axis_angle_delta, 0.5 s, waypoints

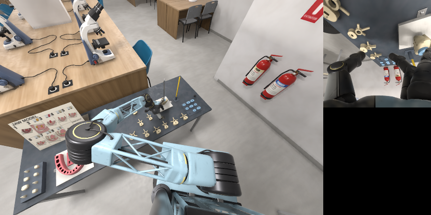R 507 283 129, 18 -50 -85, 96 26 5, 66, tips 0 -45 175, 30 125 157, 0 44 178, -30 125 157. Camera 8 215 997, 54 9 -84, 16 -99 0

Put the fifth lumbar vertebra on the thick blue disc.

position: -3.0 -7.1 -3.3; rotation: 0.00 -0.03 -1.00 34.8; gripper: 6.6; thumb: 0.0 0.0 0.0; index: 0.0 0.0 0.0; middle: 0.0 0.0 0.0; ring: 0.0 0.0 0.0
